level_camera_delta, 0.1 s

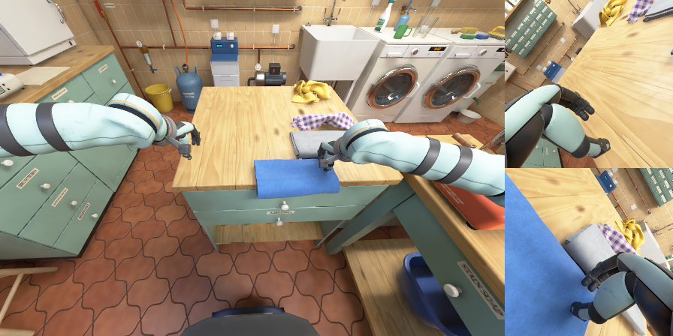R 232 399 353, 10 99 1, -7 0 100, 27, tips 13 19 104, 17 58 105, 3 59 105. L -166 336 351, 2 99 10, -19 10 -98, 40, tips 13 -13 104, 17 -66 105, 3 -65 106. Base. Head -3 34. Camera 1243, 1 77 64, 100 -1 0

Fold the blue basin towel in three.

R528500503500501498500t499500500i500501500m500500500 L500500500500500500499t500500500i500500500m500501500 B500500500 E500501
